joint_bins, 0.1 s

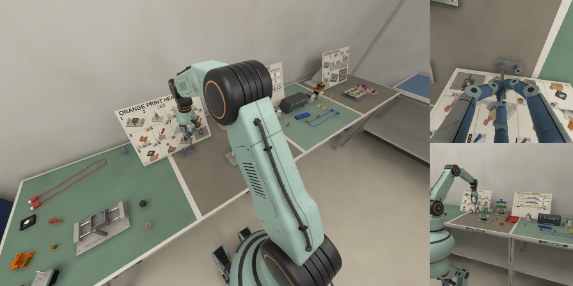R joints -1 31 77 0 62 -69, 565 8 134, 0 0 -100, 33 94 0, 3, tips 0 -6 147, 9 6 147, -9 5 146. Torso joints 255. Base. Head -31 48. Camera 42 169 651, 57 -34 -74, -52 -86 0

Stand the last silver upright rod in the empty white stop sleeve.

128 125 122 128 137 128 0 128 127 129 129 128 129 127 129 129 128 128 128 128 128 128
